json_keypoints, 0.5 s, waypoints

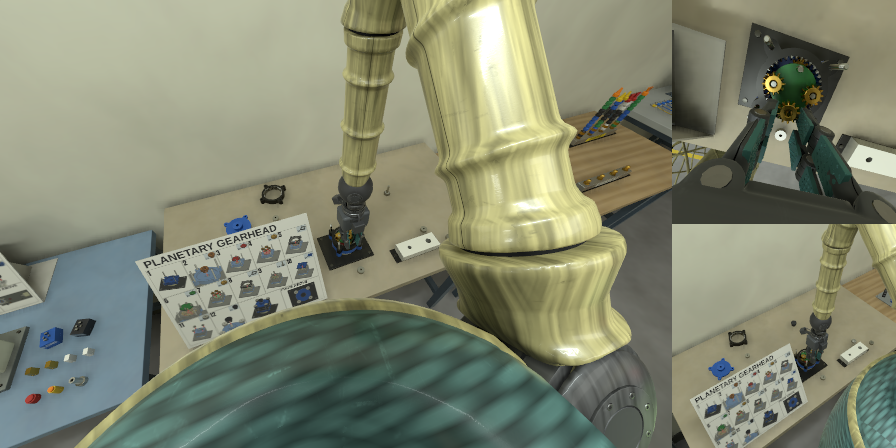R 515 -235 116, 0 0 -100, -1 -100 0, 26. Base. Head -21 53. Camera 118 -29 792, 55 -22 -80, -37 -93 0
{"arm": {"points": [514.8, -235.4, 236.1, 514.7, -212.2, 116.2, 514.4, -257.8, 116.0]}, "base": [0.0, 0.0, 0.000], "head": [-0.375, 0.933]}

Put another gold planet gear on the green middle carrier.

{"arm": {"points": [513.5, -234.0, 223.9, 514.1, -224.1, 103.9, 514.1, -244.1, 104.0]}}
